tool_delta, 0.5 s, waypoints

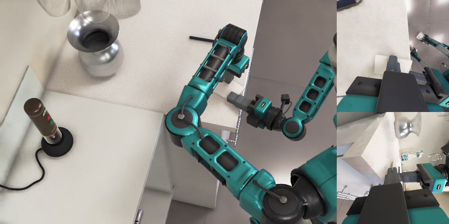R 117 1245 689, -79 14 60, -11 -99 9, 2. L 111 1239 756, 0 100 0, 79 0 -61, 0. Camera 2168, -6 89 46, 100 6 0

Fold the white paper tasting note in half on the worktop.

R500499500500500500499 L501500509500500500506
